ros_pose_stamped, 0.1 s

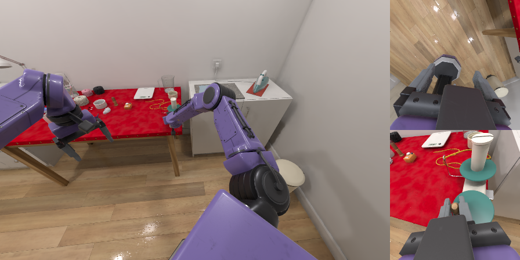R 701 -492 823, 76 -35 -55, -42 -91 0, 22. L 548 -58 1044, 0 0 -100, 0 -100 0, 94. Camera 102 -63 1395, 46 -55 -69, -77 -64 0
right_pose: {position: {x: 0.7011, y: -0.4921, z: 0.8233}, orientation: {x: 0.859, y: -0.192, z: 0.464, w: 0.102}}
right_gripper: {position: 0.0217}
left_pose: {position: {x: 0.5485, y: -0.0577, z: 1.0444}, orientation: {x: -1.000, y: -0.001, z: 0.000, w: 0.000}}
left_gripper: {position: 0.0940}

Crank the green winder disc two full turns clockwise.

right_pose: {position: {x: 0.7096, y: -0.4948, z: 0.8230}, orientation: {x: 0.858, y: -0.190, z: 0.465, w: 0.102}}
right_gripper: {position: 0.0189}
left_pose: {position: {x: 0.5489, y: -0.0582, z: 1.0441}, orientation: {x: -1.000, y: 0.000, z: 0.000, w: 0.000}}
